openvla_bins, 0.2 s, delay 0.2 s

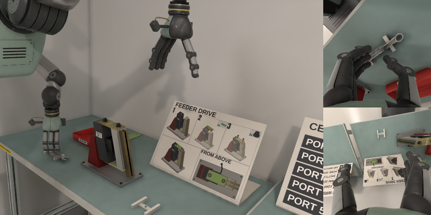R 38 -115 858, -6 96 28, -71 -24 66, 126, tips 0 -75 145, 23 74 147, 0 74 147, -23 74 147. L -474 173 1297, -5 96 28, -12 -29 95, 28, tips 0 24 145, 23 -22 147, 0 -22 146, -23 -22 146. Base. Camera 598, 6 -96 -28

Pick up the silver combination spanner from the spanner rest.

128 128 128 128 128 128 255 128 128 128 128 128 128 128 128 128 128 128 128 127 128 128 132 52 107 57 128 128 128 128 128 128 128 128 128 128 128 128 128 128 128
